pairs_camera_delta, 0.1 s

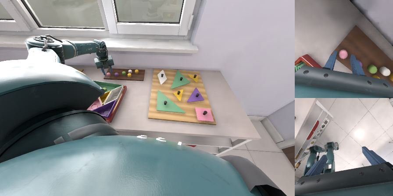R 461 236 84, 0 64 77, 77 49 -41, 110. L -291 -190 790, -8 51 86, 91 -30 27, 41. Base. Head 40 50. Camera 525, 0 -64 -77

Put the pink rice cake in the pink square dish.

R: position x=+0 y=+0 z=+0 | L: position x=-2 y=+5 z=+6 rotation rx=+0.1 ry=+0.0 rz=+0.0 grip=+1
